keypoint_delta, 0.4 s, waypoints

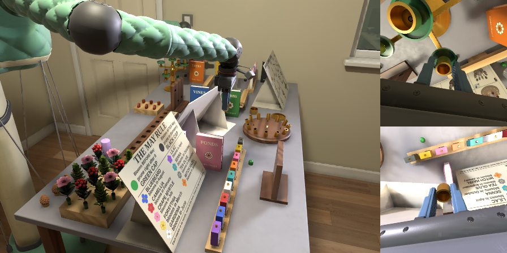R 137 453 1028, 0 100 0, -29 0 -96, 27. L -37 537 1958, 0 100 0, 85 0 53, 35. Base. Camera 750, 0 47 88, 100 0 0

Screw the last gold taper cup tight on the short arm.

R500500500497500491503500510 L500500500457500526542500474 B500500500
